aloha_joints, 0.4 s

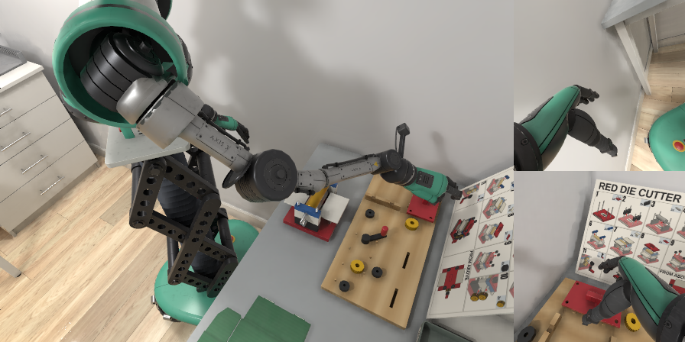R joints 38 23 -47 50 -5 -33 102, 664 -260 862, 44 27 -86, 70 -70 13, 96, tips 15 -9 124, 24 103 125, 6 103 125, -10 41 66, -21 39 59. L joints -50 11 0 110 1 -23 10, 185 247 744, 0 0 -100, -100 0 0, 96, tips 15 12 123, 21 -106 124, 4 -106 125, -13 -107 122, -28 -104 102. Torso joints 411. Base. Camera 126 -722 1579, 10 69 -72, 97 -24 -9
[-0.865, 0.195, 0.000, 1.922, 0.024, -0.401, 0.171, 1.00, 0.015, 0.012, 0.123, 0.021, -0.106, 0.124, 0.004, -0.106, 0.125, -0.013, -0.107, 0.122, -0.028, -0.104, 0.102, 0.670, 0.402, -0.818, 0.879, -0.084, -0.582, 1.787, 1.00, 0.015, -0.009, 0.124, 0.024, 0.103, 0.125, 0.006, 0.103, 0.125, -0.010, 0.041, 0.066, -0.021, 0.039, 0.059, 0.411, 0.000, 0.000, 0.000]

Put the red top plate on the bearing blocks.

[-0.865, 0.196, 0.000, 1.921, 0.024, -0.401, 0.171, 1.00, 0.015, 0.012, 0.123, 0.021, -0.106, 0.124, 0.004, -0.106, 0.125, -0.013, -0.107, 0.122, -0.028, -0.104, 0.102, 0.668, 0.399, -0.817, 0.879, -0.096, -0.583, 1.793, 1.00, 0.015, -0.009, 0.124, 0.024, 0.103, 0.125, 0.006, 0.103, 0.125, -0.010, 0.041, 0.065, -0.021, 0.039, 0.060, 0.411, 0.000, 0.000, 0.000]
